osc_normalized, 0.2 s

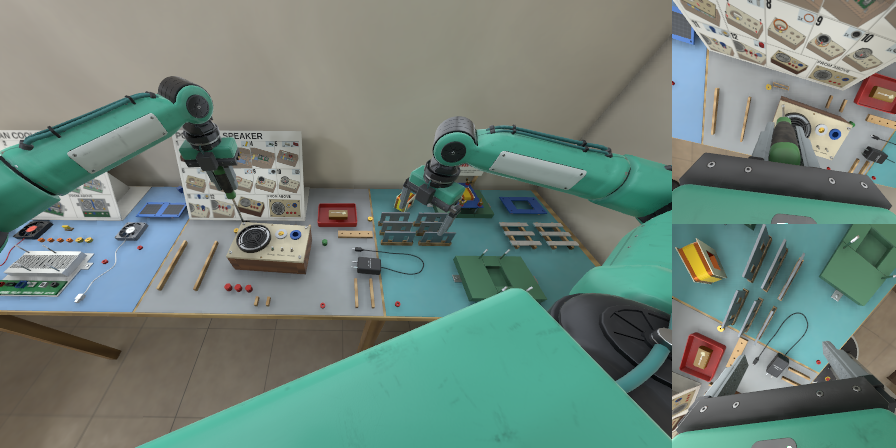R 424 -373 184, 0 0 -100, -94 -34 0, 110. L 666 82 232, 3 0 -100, -26 -96 -1, 29. Base. Head -20 49. Camera 129 -28 609, 62 -23 -75, -34 -94 0

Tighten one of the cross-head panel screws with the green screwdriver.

[0.000, 0.000, 0.000, 0.000, 0.000, 0.000, -1.00, -0.003, 0.008, 0.002, -0.002, -0.011, 0.687, 1.00, 0.000, 0.000, 0.000, 0.000, 0.000]
